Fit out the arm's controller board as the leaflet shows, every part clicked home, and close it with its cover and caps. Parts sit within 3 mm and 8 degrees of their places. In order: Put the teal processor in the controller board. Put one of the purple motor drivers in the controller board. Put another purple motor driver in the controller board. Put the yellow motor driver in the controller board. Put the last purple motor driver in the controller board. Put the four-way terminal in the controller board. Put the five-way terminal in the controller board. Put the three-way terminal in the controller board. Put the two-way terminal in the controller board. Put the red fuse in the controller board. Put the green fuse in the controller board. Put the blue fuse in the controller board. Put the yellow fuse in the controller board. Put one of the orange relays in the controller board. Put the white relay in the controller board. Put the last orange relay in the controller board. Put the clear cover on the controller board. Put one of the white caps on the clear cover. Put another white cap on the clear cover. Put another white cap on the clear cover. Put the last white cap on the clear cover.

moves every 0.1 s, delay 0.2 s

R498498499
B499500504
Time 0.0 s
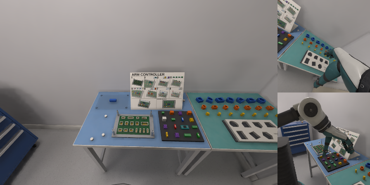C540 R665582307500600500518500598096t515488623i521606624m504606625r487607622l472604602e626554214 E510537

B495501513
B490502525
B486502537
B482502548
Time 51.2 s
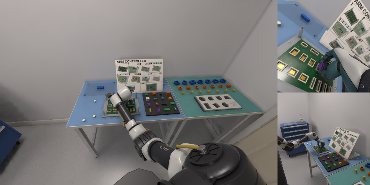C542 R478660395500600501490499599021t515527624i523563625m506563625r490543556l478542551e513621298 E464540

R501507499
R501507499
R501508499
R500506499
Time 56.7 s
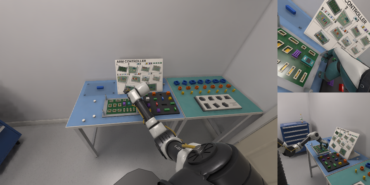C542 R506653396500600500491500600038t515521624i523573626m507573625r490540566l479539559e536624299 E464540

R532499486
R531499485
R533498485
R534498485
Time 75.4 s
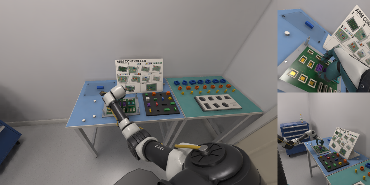C542 R468654394498600501490499599037t515521624i524573626m507573625r490540566l479539559e506619297 E464540

R525492502500501499500
R532498502
R535499503
R537500503
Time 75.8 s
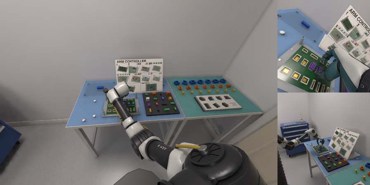C542 R476650395499600501490499600037t515521624i524573626m507573625r490540566l479539559e510620298 E464540

R537498503499500500500
R536498503499501499500
R536498503
R536499504
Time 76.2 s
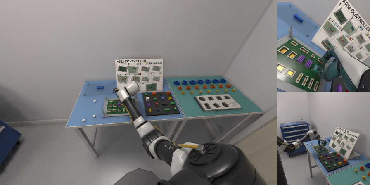C542 R490651396499600500491500600037t515521624i524573626m507573625r490540566l479539559e522622300 E464540

R538498505
R538497506
R537498506
R537499507
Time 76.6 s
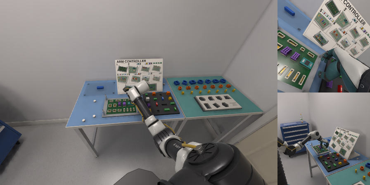C542 R506651398500600500491500600037t515521624i524573626m507573625r490540566l479539559e535623301 E464540

R537499507
R536499506
R536498506
R536498506
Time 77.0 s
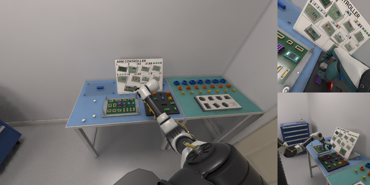C542 R521651401500600500491500600037t515521624i524573626m507573625r490540566l479539559e549620303 E464540

R537498507
R536498507
R535498507
R535498508
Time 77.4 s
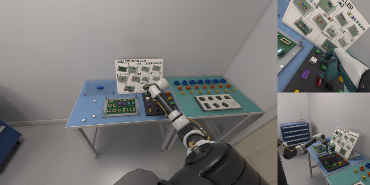C542 R536651404500600500491500600037t515521624i524573626m507573625r490540566l479539559e563615304 E464540

R536498507
R536497507
R537497507
R537497507
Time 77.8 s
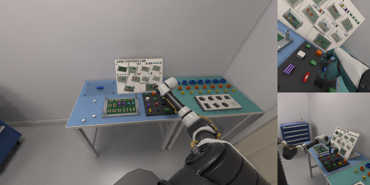C542 R550651407500600500491500600037t515521624i524573626m507573625r490540566l479539559e572608305 E464540

R535497507
R531499506
R526501505
R520503504
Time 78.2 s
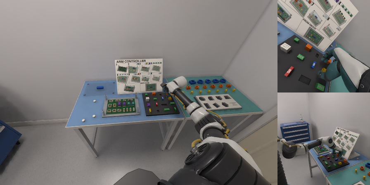C542 R565651411500600500491500600037t515521624i524573626m507573625r490540566l479539559e579601306 E464540

R514506503
R509509502
R505510500
R502507500
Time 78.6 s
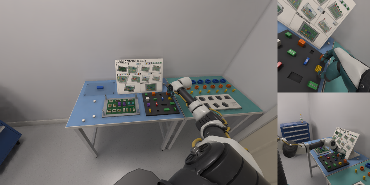C542 R573654413499600500491500600037t515521624i524573626m507573625r490540566l479539559e580599308 E464540

R501504499
R501501499
hold
hold
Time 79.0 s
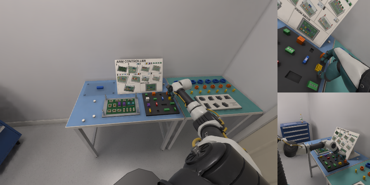C542 R574657413500600500491500600037t515521624i524573626m507573625r490540566l479539559e577600308 E464540

hold
hold
hold
R499498498
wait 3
R499500498
R500502497500500499500
R500505497
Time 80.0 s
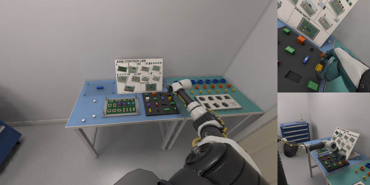C542 R574657413500600500491500600037t515521624i524573626m507573625r490540566l479539559e577601308 E464540

R499507498
R499508498
R499507498
R500505499
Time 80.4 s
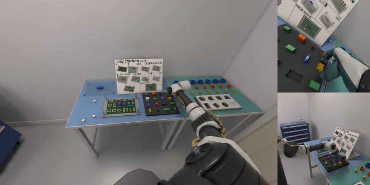C542 R574661413500600499491501600037t515521624i524573626m507573625r490540566l479539559e576602308 E464540

R500503499
hold
R499499498
hold
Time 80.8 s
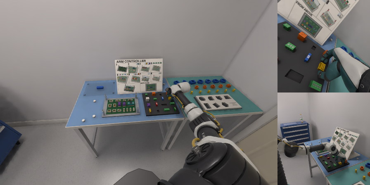C542 R574663413500600500491500600037t515521624i524573626m507573625r490540566l479539559e574603309 E464540

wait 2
Rt500504500i500494499m500495500
hold
Rt500504500i500494500m500495500
Rt500504500i500496500m500495500
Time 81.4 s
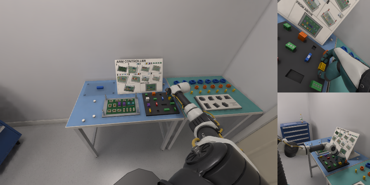C542 R574663413501600500491500600033t515522624i524570625m507570625r490540566l479539559e574603309 E464540

Ri500496500m500495500
Rt500504500i500495500m500495500
Rt500505499i499498499m500498499
Rt501517495i498493498m499494497r500501498l500500498
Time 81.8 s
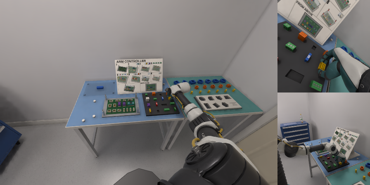C542 R574663413501600500491500600025t515525624i524565625m507565625r490540566l479539559e574603309 E464540

Rt503528490i498489496m499489495r500500497
Rt503530489i498486495m499486494r500500497l501500497
Ri498484495m499485494r500500497
Rr500500497l501501498
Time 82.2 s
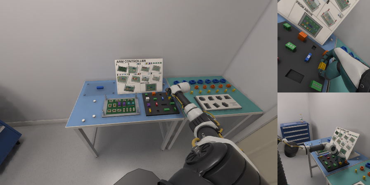C542 R574663413501600500491501600022t515528624i523565625m506565625r490540564l479539558e574603309 E464540

R500496499r500500497l500500498
R500494498t503529489m500486494r500500497l500500498
R501492498
R501493498r500501497l500501498
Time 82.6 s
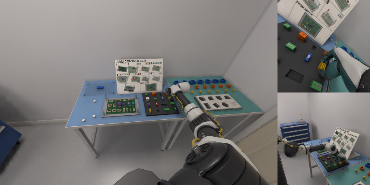C542 R574663413500600500491501600021t515528624i523564625m505564625r490540560l479540555e574603309 E464540

R500493499
R500493499
R499493498r500501499l500501498
R499493498
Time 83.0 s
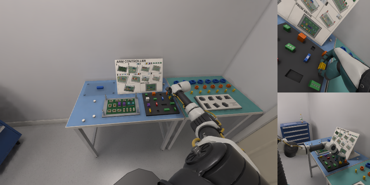C542 R574661413501600500491500600021t515528624i523564625m506564625r490541557l479541553e575602309 E464540

R499491499
R500488499r499501499
R500484498
R499481498
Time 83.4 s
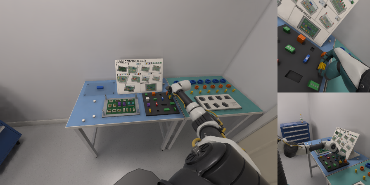C542 R574659413501600500491500600021t515528624i523564625m506564625r490542557l478541551e576601308 E464540

R494482497
R487485496
R477490494
R469495493
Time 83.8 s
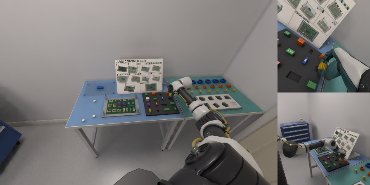C542 R573653413501600500491500600021t515528624i523564625m506564625r490542556l478542551e579599308 E464540

R464498492
R462498492
R461498492
R461498491
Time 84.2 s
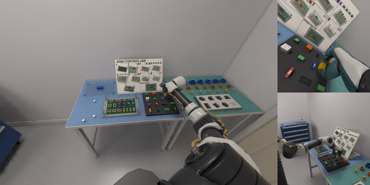C542 R560651410501600500491500600021t515528624i523564625m506564625r490542556l478542551e578602307 E464540

R462498491500499501500
R461498491
R462498491
R461497492501500500500
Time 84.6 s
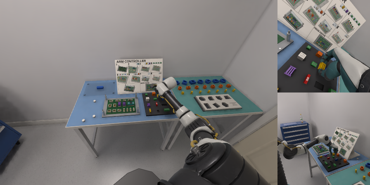C542 R545651407500600500491500600021t515528624i523564625m506564625r490542556l478542551e570609306 E464540

R462497492t502529489r500501500
R462497492
R462498492
R462499492
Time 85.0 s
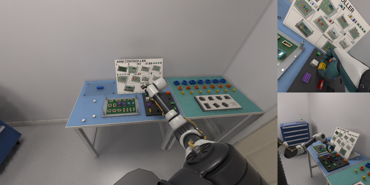C542 R529651405500600500491499600021t515528624i523564625m506564625r490543556l478542551e559615305 E464540

R462499492501500500500
R462498492
R462498492
R462499492
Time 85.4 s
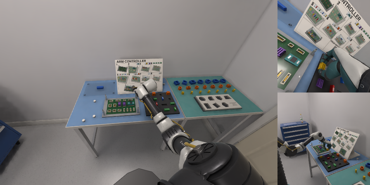C542 R513651402500600501491499600021t514528624i523564625m506564625r490543556l478542551e545620304 E464540

R462498491
R463498491
R462497492
R462499492
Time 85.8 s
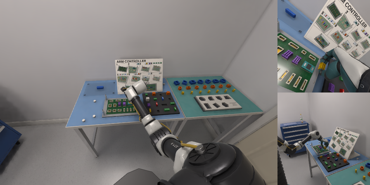C542 R498651399500600501491499600021t514528624i523564625m506564625r490543556l478542551e531622302 E464540

R462498492
R463499492
R462499493
R462499494
